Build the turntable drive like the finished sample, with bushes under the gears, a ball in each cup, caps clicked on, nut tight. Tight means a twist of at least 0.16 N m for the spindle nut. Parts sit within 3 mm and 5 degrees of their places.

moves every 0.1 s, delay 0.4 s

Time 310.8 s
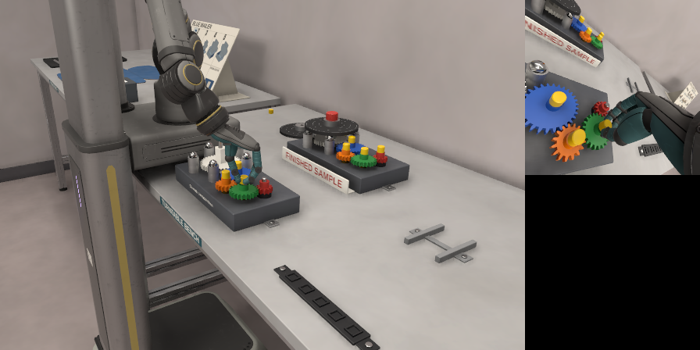C523 R490591465501600500600500492005t511530604i519551606m504545605e444485512

R502507500
R502507500
R502508500
hold
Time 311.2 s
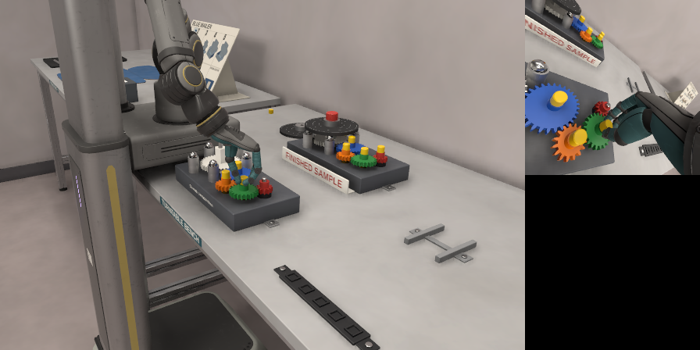C523 R490592465501600500600499492004t509531604i518551605m503545605e444486511

Rt507529485i498480491m501495496
hold
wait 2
Rt512522490i497480491m500498500
R500503501t511523489i497482492
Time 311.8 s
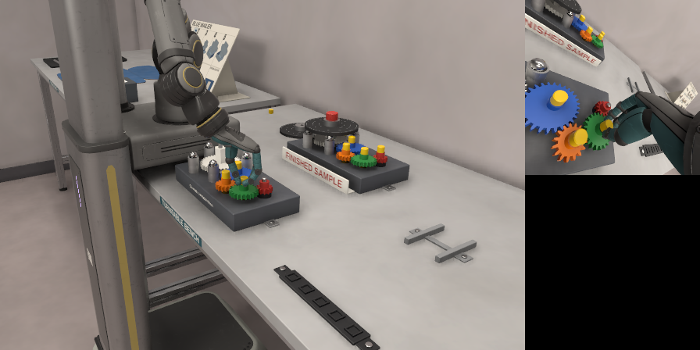C523 R490593465501600500600499492002t508531604i519550605m504543603e444486511

R499502501
R499501502m500496498
R498499503m500493497
R498497504
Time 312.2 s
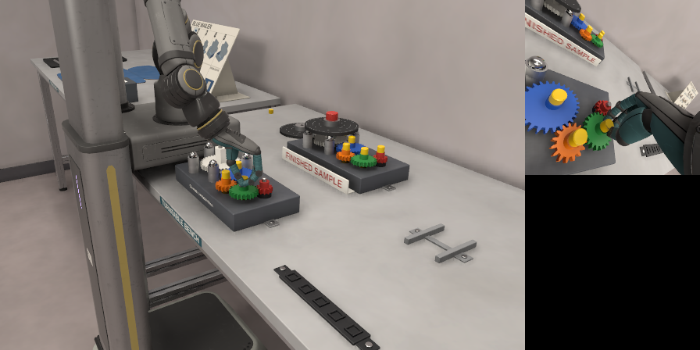C523 R490593465501600500600499492000t505536602i518549605m504541601e444486510

R498496504t508516491
hold
hold
R498497504
